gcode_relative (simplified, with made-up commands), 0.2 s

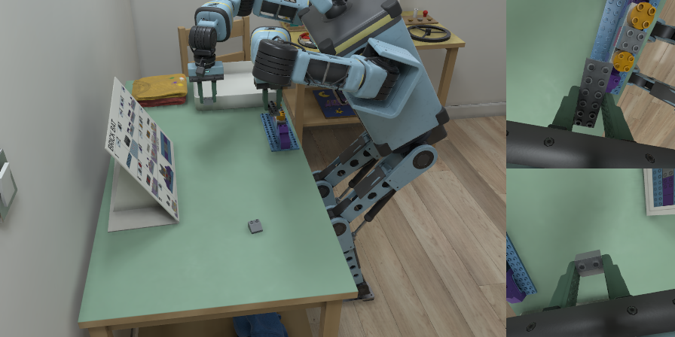R 541 -18 153, 0 0 -100, 100 3 0, 31. L 336 51 147, 0 1 -100, -100 -8 -1, 31. Base. Camera 559 1457 893, -9 -81 -57, -99 12 -1

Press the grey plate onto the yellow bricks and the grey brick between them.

T1 G91 G1 X0.0 Y0.0 Z0.0 A0.0 B0.0 C0.0 S0.1
T2 G91 G1 X-21.2 Y-42.5 Z2.6 A-0.1 B-0.2 C-1.4 S0.0
